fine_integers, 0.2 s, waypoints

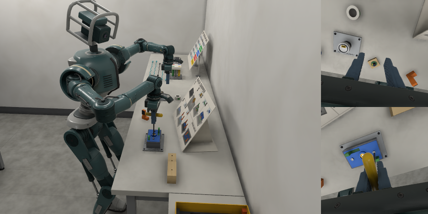R 417 -144 164, 0 0 -100, 13 -99 0, 13. L 344 379 178, 0 0 -100, 25 -97 0, 42. Base. Camera 793 -1294 851, -25 86 -45, 96 29 2
41743,-14355,16442,31326,2109,-61,1301,34445,37926,17843,-31153,-3968,64,4214,0,0,0

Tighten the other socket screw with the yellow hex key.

41741,-14354,15942,31316,2106,-25,33,34445,37913,17828,-31153,-3968,66,4214,6,-13,2
